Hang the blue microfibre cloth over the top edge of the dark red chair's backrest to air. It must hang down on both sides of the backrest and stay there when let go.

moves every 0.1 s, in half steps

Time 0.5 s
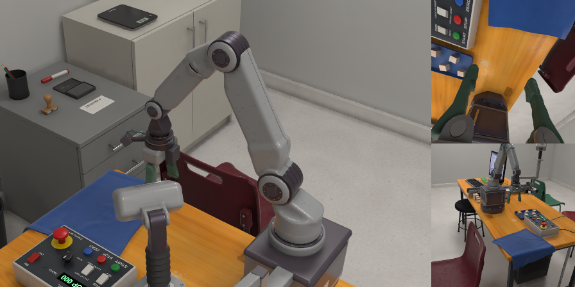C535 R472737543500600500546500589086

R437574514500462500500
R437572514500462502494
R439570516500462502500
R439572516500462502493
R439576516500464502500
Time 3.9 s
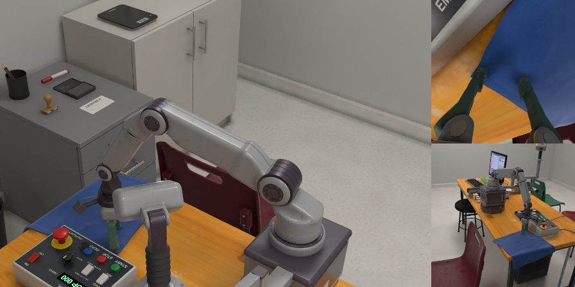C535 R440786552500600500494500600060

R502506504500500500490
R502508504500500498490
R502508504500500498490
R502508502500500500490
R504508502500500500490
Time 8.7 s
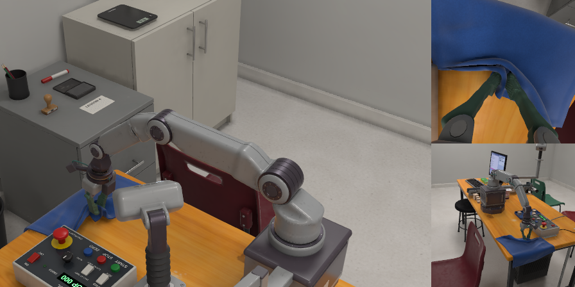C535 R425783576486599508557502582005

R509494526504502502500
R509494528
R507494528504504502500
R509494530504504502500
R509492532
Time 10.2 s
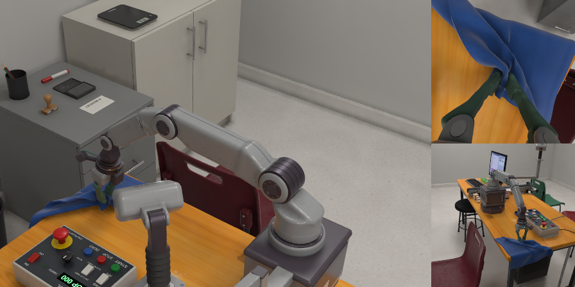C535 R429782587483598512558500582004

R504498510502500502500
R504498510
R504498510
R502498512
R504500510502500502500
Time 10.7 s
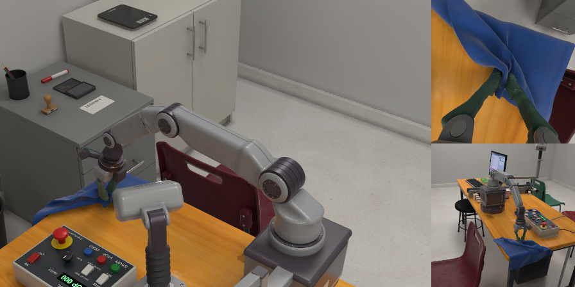C535 R430782590482598513558500582004

R504500510
R502498510
R502498510
R504498510
hold
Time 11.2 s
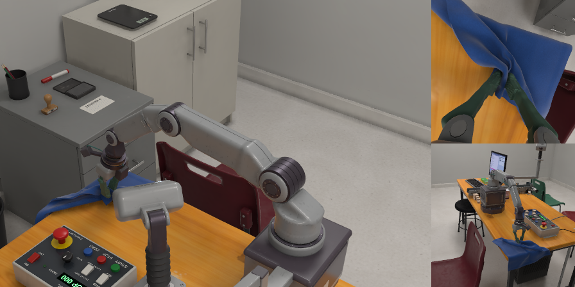C535 R431781593481597514558499582004

hold
hold
hold
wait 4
R504478502
R510452502500500498500
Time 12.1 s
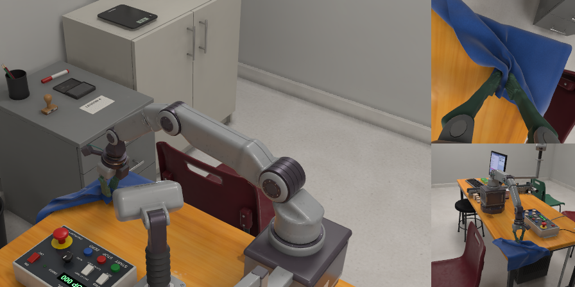C535 R431779593481597514558499582004

R518424503498500496500
R526406505496502494500
R534400509494502494500
R542402508496500492500
R552408510496500492500
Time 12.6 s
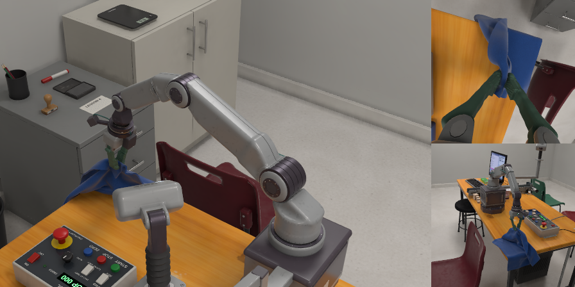C535 R439755595486598511558499582004

R561414514496500494500
R565416516496500494500
R565416516496500492500
R567418515496500492500
R569418515496500494500
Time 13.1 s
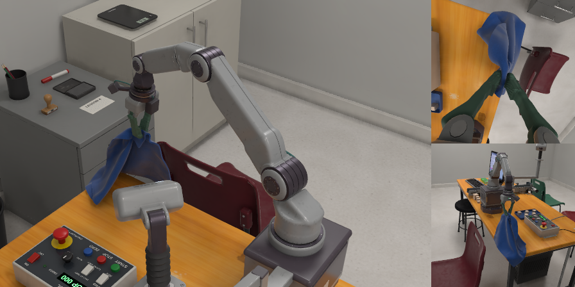C535 R457732598491599508558499582004

R569416513496500494500
R568416511494500492500
R568416509496500492500
R568416509496500494500
R566416511496500494500
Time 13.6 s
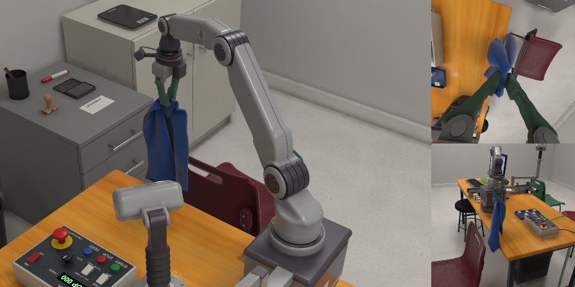C535 R476708601496600504557499582004

R565420516496500494500
R553436514496500494500
R536456509
R518478503
R506492502500502498500
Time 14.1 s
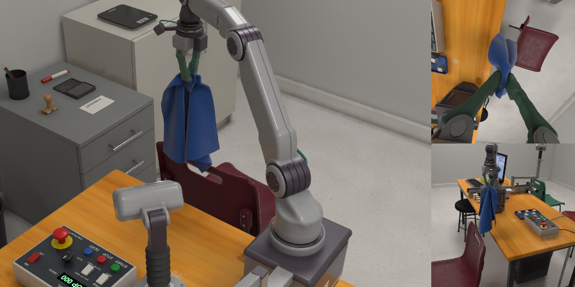C535 R488693604499600501557500582004

hold
R498502500
hold
hold
hold
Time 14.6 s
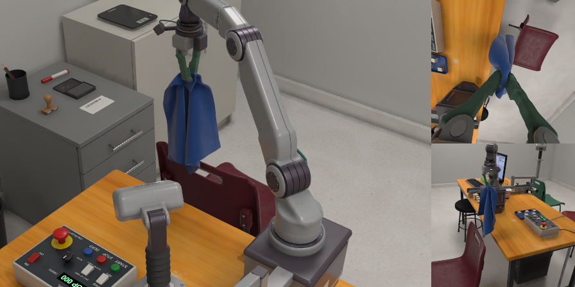C535 R488693604500600501558499582004

hold
hold
hold
hold
hold
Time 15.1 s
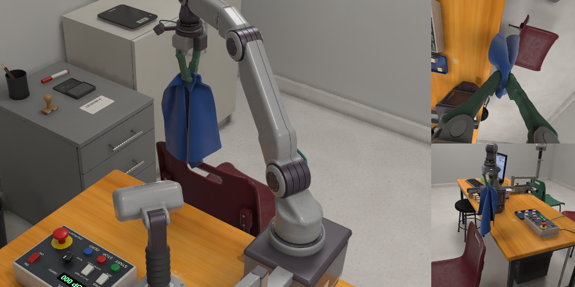C535 R488693604500600501558499582004

hold
hold
hold
hold
hold
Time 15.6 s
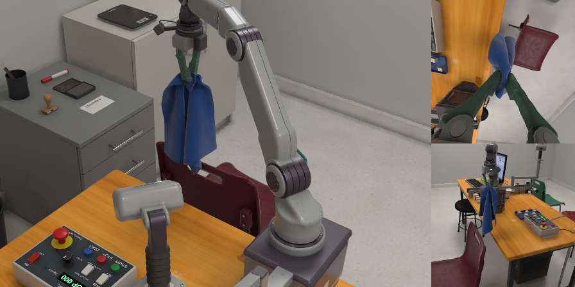C535 R488693604500600501558499582004

R502526504502500502500
R506556510502500506500
R511582514504500508500
R511598518506500508500
R513606518506500510500
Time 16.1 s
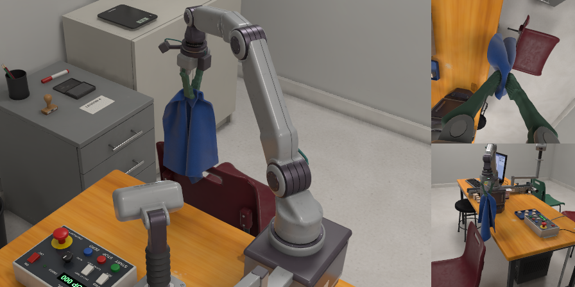C535 R490710607495600504558500582004

R515606519506500510500
R519598533508500510500
R526590549508500510500
R534584557506500510500
R536580559508500510500
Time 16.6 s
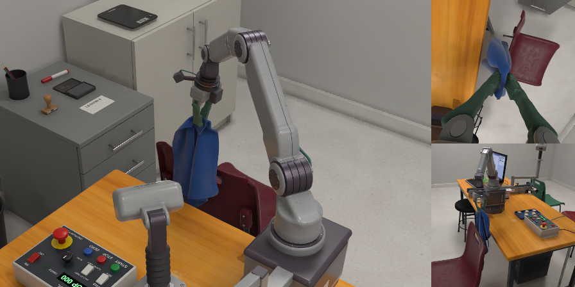C535 R496737617486599509557500582004

R536578563508502510500
R538580563508502512500
R540582560510500512500
R538584557510500512500
R532588547508500510500
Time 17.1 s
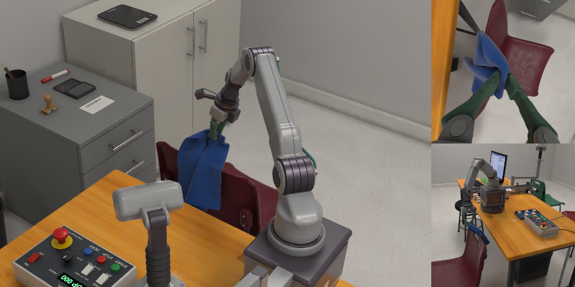C535 R506760633476596517558500582004

R521588533
R511586520504500502500
R504584508502500502500
R502588502
R500592498
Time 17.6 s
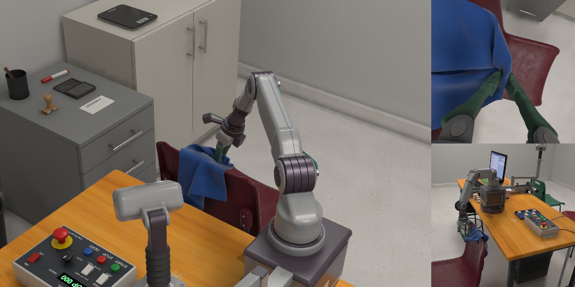C535 R510784638473594519557500582004

R500592500
R500586500
R500570500
R498550500
R498526500
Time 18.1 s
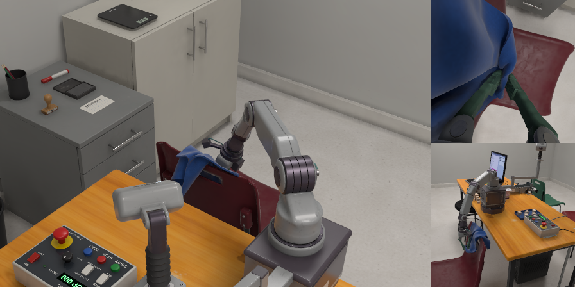C535 R510805638473594519557500582004

R500508500
hold
hold
hold
hold
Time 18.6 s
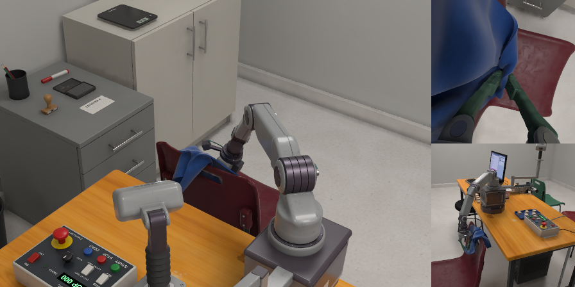C535 R510806638473594519557500582004

hold
hold
hold
R500500500500500500540
hold
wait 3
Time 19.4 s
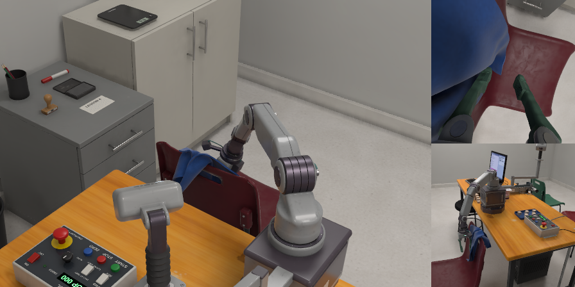C535 R510806638473594519557500582044

hold
R502496502
R512476506
R524454507
R534432507
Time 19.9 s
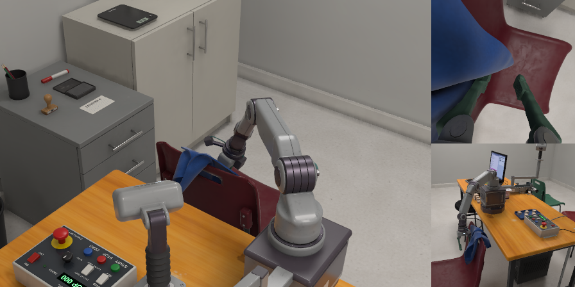C535 R512800639473594519558500582044

R536418503
R530410495
R524408487
R519408483
R519408483498500500511
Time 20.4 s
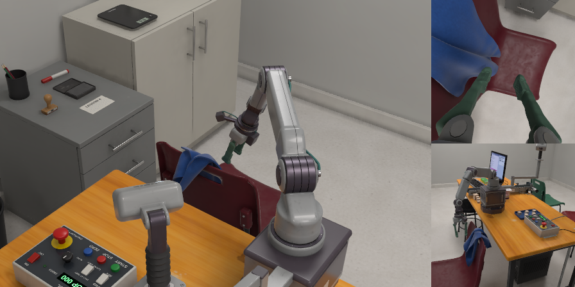C535 R520776637473594520558499582044

R521410481
R523412481500500500536
R525414479
R525418479498500500534
R523428483
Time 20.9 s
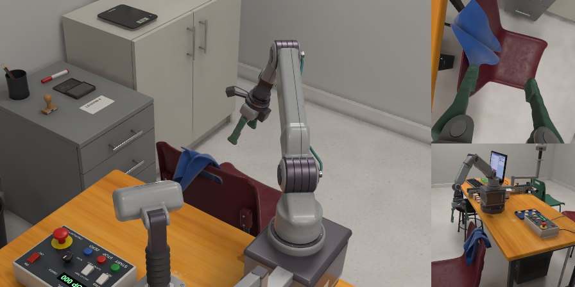C535 R526752632473594520558499582097

R518444489
R510472496
R504492498
hold
hold
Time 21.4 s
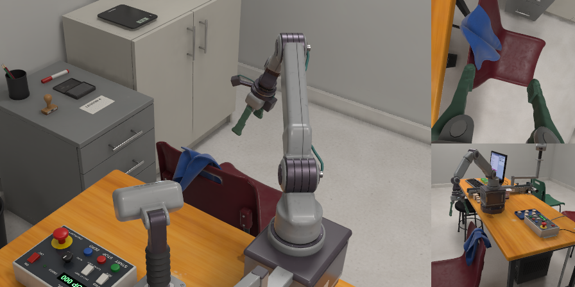C535 R529744630473594519558500582100

hold
hold
hold
hold
hold
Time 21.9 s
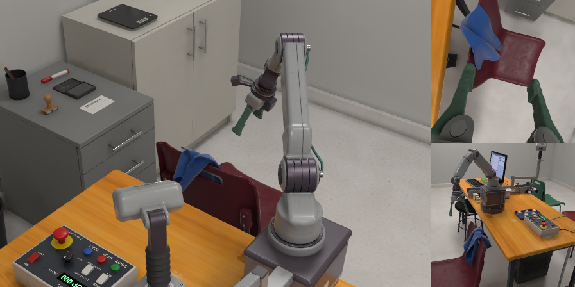C535 R529745630473594519558500582100

hold
hold
hold
hold
hold
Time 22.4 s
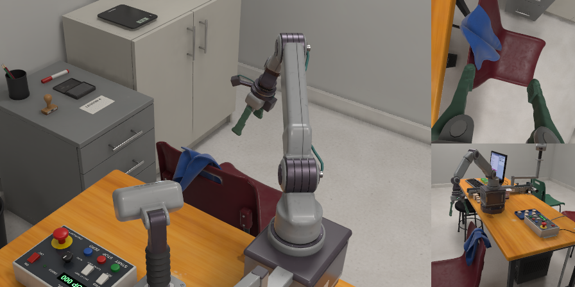C535 R529745630473594519558500582100

done
